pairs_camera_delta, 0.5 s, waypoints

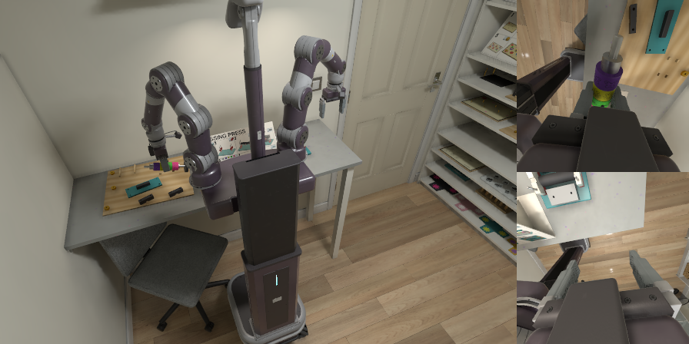R 348 -283 1487, 5 76 65, 94 -26 23, 94. L -411 -26 1389, 5 76 65, -33 -60 73, 35. Base. Camera 1094, -5 -76 -65

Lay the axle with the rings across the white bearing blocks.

R: position x=+0 y=+0 z=+0 | L: position x=+0 y=-1 z=-1 rotation rx=+0.1 ry=+0.0 rz=-0.1 grip=-10 | base forward=-1 left=-10 turn_left=+0.0
